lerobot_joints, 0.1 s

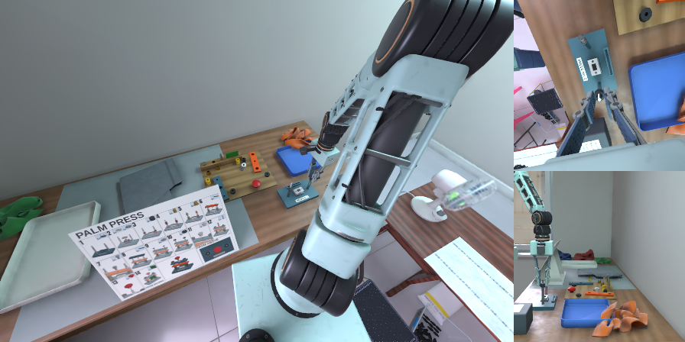R joints 41 30 12 116 -10 35 -124, 398 -225 127, 0 0 -100, 98 19 0, 21. Torso joints 406. Base. Camera -6 119 736, 62 -13 -78, -21 -98 0
{"j1.pos": 41.3, "j2.pos": 29.9, "j3.pos": 11.7, "j4.pos": 116.5, "j5.pos": -10.2, "j6.pos": 34.5, "j7.pos": -123.6, "grip.pos": 15, "t1.pos": 405.6, "forward.pos": 0.0, "left.pos": 0.0, "turn_left.pos": 0.0}

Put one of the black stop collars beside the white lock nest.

{"j1.pos": 41.2, "j2.pos": 30.8, "j3.pos": 11.5, "j4.pos": 116.5, "j5.pos": -10.6, "j6.pos": 33.6, "j7.pos": -123.5, "grip.pos": 0, "t1.pos": 405.6, "forward.pos": 0.0, "left.pos": 0.0, "turn_left.pos": 0.0}
